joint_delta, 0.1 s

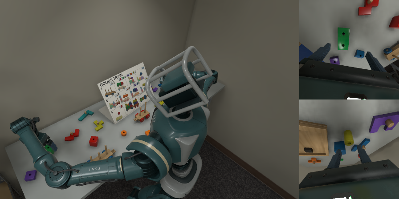R joints 101 95 -115 115 -131 83 -79, 355 -566 73, 15 -54 -83, 96 28 0, 49. L joints 79 46 -67 58 -96 97 -52, 573 373 115, -1 -16 -99, -89 -45 8, 110. Torso joints 406. Base. Camera -111 532 938, 37 -65 -66, -83 -55 8

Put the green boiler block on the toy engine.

R500501501501500501499500 L541459446466471498551500 B500500500
